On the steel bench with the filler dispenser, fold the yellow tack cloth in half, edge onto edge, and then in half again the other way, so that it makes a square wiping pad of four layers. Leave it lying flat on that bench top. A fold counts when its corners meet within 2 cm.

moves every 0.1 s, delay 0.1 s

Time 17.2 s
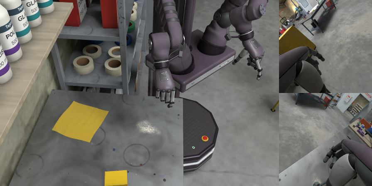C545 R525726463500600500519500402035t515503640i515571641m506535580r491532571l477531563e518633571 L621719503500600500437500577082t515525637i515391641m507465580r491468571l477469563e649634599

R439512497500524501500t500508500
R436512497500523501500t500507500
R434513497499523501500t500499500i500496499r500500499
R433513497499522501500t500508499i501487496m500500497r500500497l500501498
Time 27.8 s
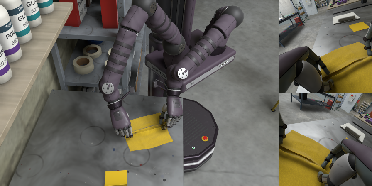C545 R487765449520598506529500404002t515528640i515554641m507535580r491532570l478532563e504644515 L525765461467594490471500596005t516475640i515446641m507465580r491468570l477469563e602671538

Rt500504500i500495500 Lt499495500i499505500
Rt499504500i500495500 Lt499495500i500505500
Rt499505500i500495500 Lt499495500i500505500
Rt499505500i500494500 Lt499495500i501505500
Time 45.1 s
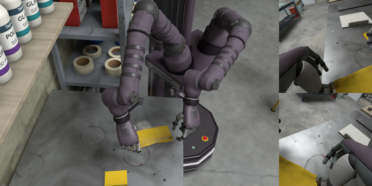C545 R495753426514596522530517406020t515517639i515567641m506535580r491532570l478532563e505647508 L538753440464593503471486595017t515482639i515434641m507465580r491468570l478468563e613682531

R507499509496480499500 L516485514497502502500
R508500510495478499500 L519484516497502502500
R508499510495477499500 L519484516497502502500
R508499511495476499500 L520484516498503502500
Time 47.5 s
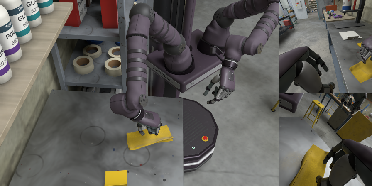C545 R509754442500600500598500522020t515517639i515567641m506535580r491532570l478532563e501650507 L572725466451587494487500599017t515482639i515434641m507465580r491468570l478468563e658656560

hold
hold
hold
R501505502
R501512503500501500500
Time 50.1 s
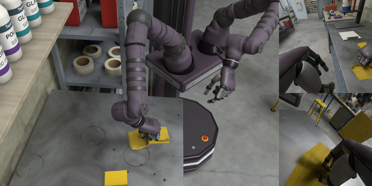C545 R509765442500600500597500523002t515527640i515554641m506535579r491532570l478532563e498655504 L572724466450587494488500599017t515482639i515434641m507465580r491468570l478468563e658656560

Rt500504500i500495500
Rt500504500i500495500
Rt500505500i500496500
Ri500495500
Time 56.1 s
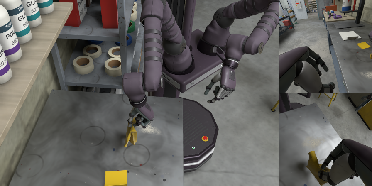C545 R492738438456589490587545520000t515531641i515546642m507537568r491535559l478535554e513639516 L572724466450587494488500599017t515482639i515434641m507465580r491468570l478468563e658656560

hold
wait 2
R494502500499500502500
R489505499499500504500
R491510500499500505500
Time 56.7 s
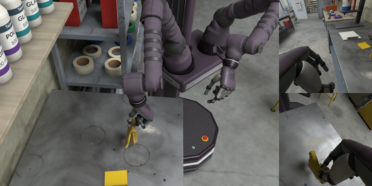C545 R491738438455589489586546520000t515531641i515546642m507537568r491535559l478535554e513639516 L572724466450587494488500599017t515482639i515434641m507465580r491468570l478468563e658656560

R499514501499500505500
R512514504499500504500
R522513507499500503500
R529510509
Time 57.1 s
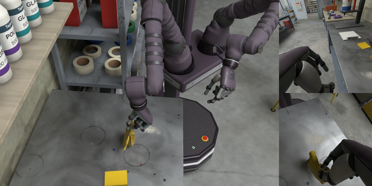C545 R491742438451586489584550520000t515531641i515546642m507537568r491535559l478535554e512640515 L572724466450587494488500599017t515482639i515434641m507465580r491468570l478468563e658656560

R533508509
R535508509
R536509510
R535511510
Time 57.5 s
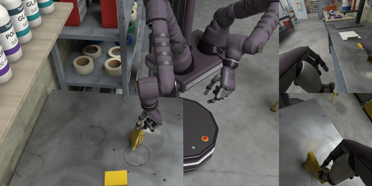C545 R501746440450586488584552519000t515531641i515546642m507537568r491535559l478535554e515638517 L572724466450587494488500599017t515482639i515434641m507465580r491468570l478468563e658656560

R534514510
R533517510
R533520509
R532521509
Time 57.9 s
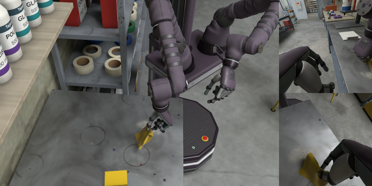C545 R512751443450586489583552519000t515531641i515546642m507537568r491535559l478535554e516638517 L572724466450587494488500599017t515482639i515434641m507465580r491468570l478468563e658656560

R531522509
R530521509500500498500
R529519509e495507490
R526515508500500497500
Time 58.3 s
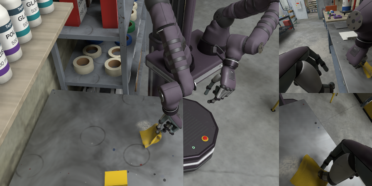C545 R522758445450586489584551519000t515531641i515546642m507537568r491535559l478535554e516639514 L572724466450587494488500599017t515482639i515434641m507465580r491468570l478468563e658656560

R524512507500500497500
R520509506500500496500
R517506505
R511503505
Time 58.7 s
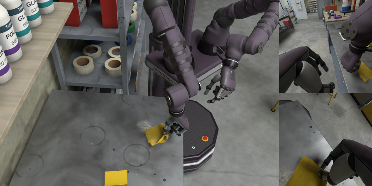C545 R530762447453588489585548519000t515531641i515546642m507537568r491535559l478535554e515641512 L572724466450587494488500599017t515482639i515434641m507465580r491468570l478468563e658656560

hold
R502499502500500499500
hold
R500499501
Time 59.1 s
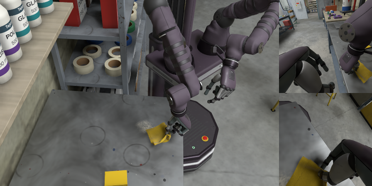C545 R532763448454588489586547520000t515531641i515546642m507537568r491535559l478535554e515641511 L572724466450587494488500599017t515482639i515434641m507465580r491468570l478468563e658656560

hold
hold
hold
R500499500
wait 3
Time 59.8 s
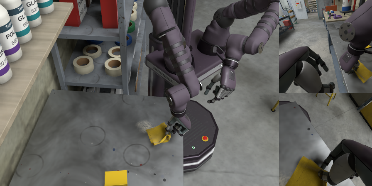C545 R532763447455588489586547520000t515531641i515546642m507537568r491535559l478535554e515641511 L572724466450587494488500599017t515482639i515434641m507465580r491468570l478468563e658656560

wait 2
R498493501500500501500
R495487500
R491479499499500502500
R487475499499500502500
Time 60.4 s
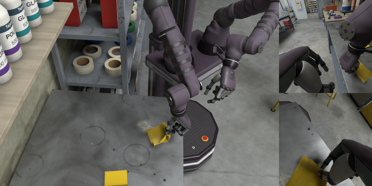C545 R532762447454588489586547520000t515531641i515546642m507537568r491535559l478535554e515641512 L572724466450587494488500599017t515482639i515434641m507465580r491468570l478468563e658656560

R484473499499500502500
R481473499500500502500
R480476501
R480480504
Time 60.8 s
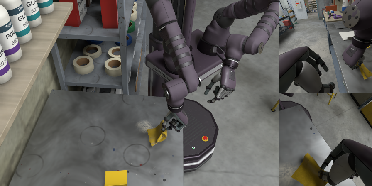C545 R527754446452587488585549519000t515531641i515546642m507537568r491535559l478535554e517638516 L572724466450587494488500599017t515482639i515434641m507465580r491468570l478468563e658656560

R482485506500500501500
R485489507
R490493505
hold
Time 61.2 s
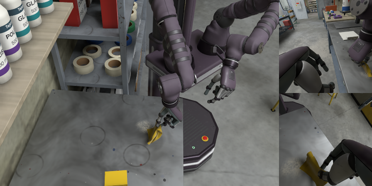C545 R521748447452587488585550519000t515531641i515546642m507537568r491535559l478535554e519636521 L572724466450587494488500599017t515482639i515434641m507465580r491468570l478468563e658656560

hold
hold
hold
R505503503
R510508505
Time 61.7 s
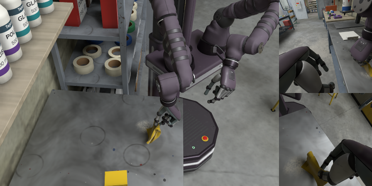C545 R519748448451587489584550519000t515531641i515546642m507537568r491535559l478535554e519635521 L572724466450587494488500599017t515482639i515434641m507465580r491468570l478468563e658656560

R516514506
R518518507
R519520506
R518522506500500499500
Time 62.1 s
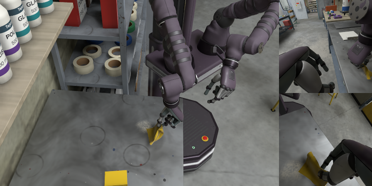C545 R523752449451587489584550519000t515531641i515546642m507537568r491535559l478535554e518636520 L572724466450587494488500599017t515482639i515434641m507465580r491468570l478468563e658656560

R516522504500500498500
R513521503500500497500
R509518502
R506514502500500498500
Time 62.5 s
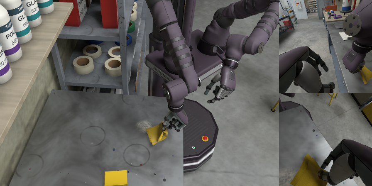C545 R529759450452587489585549520000t515531641i515546642m507537568r491535559l478535554e517638515 L572724466450587494488500599017t515482639i515434641m507465580r491468570l478468563e658656560

R503509502
hold
R501501502500500499500
hold
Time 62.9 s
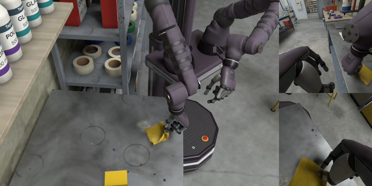C545 R530763450454588489586547520000t515531641i515546642m507537568r491535559l478535554e516640513 L572724466450587494488500599017t515482639i515434641m507465580r491468570l478468563e658656560

hold
R500499501
R500498501t500510497i501492496m500499501r500500501
Rt500501498i500503498m500500502r500499505l500498503
R501497501500500499500t500490499i500516499m500498509r500497508l500498506
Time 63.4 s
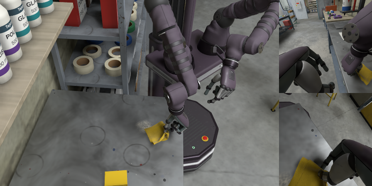C545 R530763450455588489586547520000t515531641i515546642m507537568r491535559l478535554e516640513 L572724466450587494488500599017t515482639i515434641m507465580r491468570l478468563e658656560

R502496502t500486499i500519499m500499505r500497508
R502494502500500498500t500487500i500516500m500500503r500499506l500499506
R503491502501500496500t500494500i500507500m500500505
R503486502501500494500
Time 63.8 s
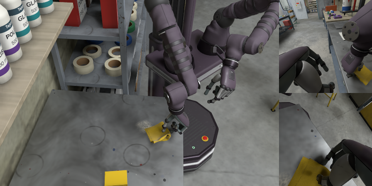C545 R531762450456589489587546520016t515519640i515565641m507536574r491532569l478532560e516640513 L572724466450587494488500599017t515482639i515434641m507465580r491468570l478468563e658656560

R503482502502500492500
R501476502503500489500
R498469501504500484500
R493465499505500481500
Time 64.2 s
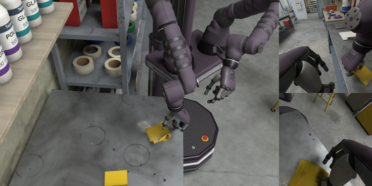C545 R532758451463592491590538521019t515517640i515567641m507535579r491532570l478532563e516638516 L572724466450587494488500599017t515482639i515434641m507465580r491468570l478468563e658656560

R490466498505500480500
R490474498504500483500
R493484499
hold
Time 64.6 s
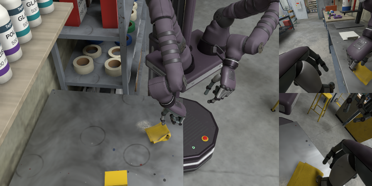C545 R531748450482598496596518522019t515517640i515567641m507535579r491532570l478532563e516637518 L572724466450587494488500599017t515482639i515434641m507465580r491468570l478468563e658656560

hold
hold
hold
R498502496499500503500
R496506490498500506500
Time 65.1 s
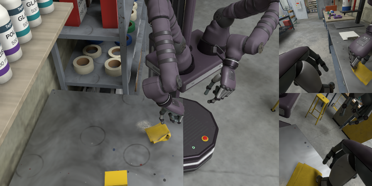C545 R530746450487599497597514522019t515517640i515567641m507535579r491532570l478532563e515638518 L572724466450587494488500599017t515482639i515434641m507465580r491468570l478468563e658656560

R495512485498500508500
R493517483498500509500
R492519486498500508500
R492520490
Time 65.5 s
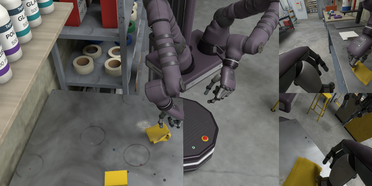C545 R528750446479598495595521522019t515517640i515567641m507535579r491532570l478532563e514640515 L572724466450587494488500599017t515482639i515434641m507465580r491468570l478468563e658656560

R493517496
R494515499
R495513501e492507494
R495513501e492507495
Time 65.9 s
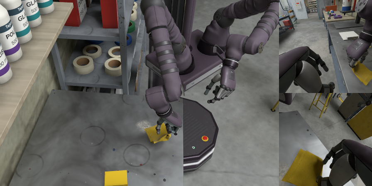C545 R525756443475597495594525522019t515517640i515567641m507535579r491532570l478532563e512643511 L572724466450587494488500599017t515482639i515434641m507465580r491468570l478468563e658656560

R496512501e492507495
R497511501
R498509501
R499507501
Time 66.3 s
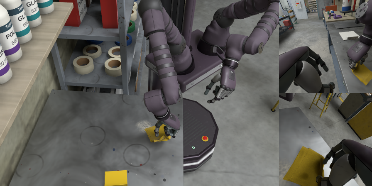C545 R524760443475597494594525522019t515517640i515567641m507535579r491532570l478532563e509645509 L572724466450587494488500599017t515482639i515434641m507465580r491468570l478468563e658657561

R499504501
hold
Ri500499500
hold
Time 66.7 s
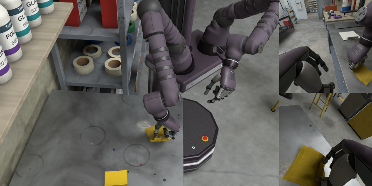C545 R523762443475597494594526522019t515517640i515566641m507535579r491532570l478532563e508646508 L572724466450587494488500599017t515482639i515434641m507465580r491468570l478468563e658657561

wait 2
R500497502
R500494502
R500491502i499501500
R500489501i500501500
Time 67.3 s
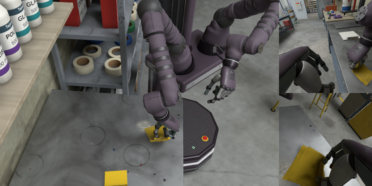C545 R523761443475597494594526522018t515517640i515566641m507535579r491532570l478532563e509645509 L572724466450587494488500599017t515482639i515434641m507465580r491468570l478468563e658657561

R500485501
R500479502
R500472504500500498500
R500467506501500495500
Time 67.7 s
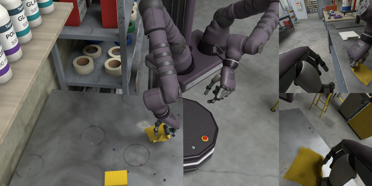C545 R523757443475597494594525522019t515517640i515567641m507535579r491532570l478532563e510644511 L572724466450587494488500599017t515482639i515434641m507465580r491468570l478468563e658657561

R499467507501500494500
R499471508502500493500
R500480506
hold
